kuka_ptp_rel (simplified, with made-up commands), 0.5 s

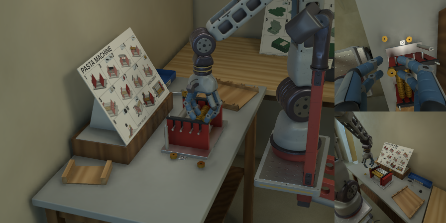R joints -27 -5 133 3 52 36, 600 156 160, 0 4 -100, 98 -18 -1, 30, tips 18 -23 147, 18 23 146, -18 25 147, -18 -25 147. Torso joints 302. Base. Camera 144 1614 976, 33 -82 -46, -94 -35 -5

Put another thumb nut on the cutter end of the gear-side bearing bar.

PTP_REL {A1 -0.46, A2 2.08, A3 -1.30, A4 9.97, A5 0.54, A6 -23.19}
GRIP(31.2)
SET_ring({ring_x 0.0, ring_y 1.3, ring_z -0.2})
